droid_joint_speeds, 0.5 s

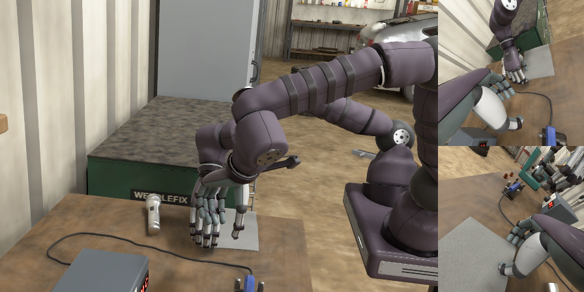R joints -5 68 49 80 -42 44 -37, 576 216 896, 0 0 -100, -9 100 0, 48, tips 15 10 139, 21 73 141, 4 74 140, -13 75 136, -27 76 120. L joints 19 13 -1 93 20 59 -87, 529 385 1025, 1 0 -100, -58 82 0, 47, tips 15 -11 139, 21 -73 140, 4 -74 140, -12 -75 136, -27 -77 121. Torso joints 513. Camera 483 1233 1482, 8 -94 -32, -99 -11 7

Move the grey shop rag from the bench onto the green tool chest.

[0.00, 0.00, 0.00, 0.00, 0.00, 0.00, 0.00, 0.79, 0.000, 0.013, 0.000, 0.000, -0.022, 0.000, 0.000, -0.016, 0.000, 0.000, -0.023, 0.000, 0.000, -0.019, 0.000, 0.00, 0.00, 0.00, 0.00, 0.00, 0.00, 0.00, 0.58, 0.000, 0.000, 0.000, 0.000, 0.000, 0.000, 0.000, 0.000, 0.000, 0.000, 0.000, 0.000, 0.000, 0.000, 0.000, 0.000]
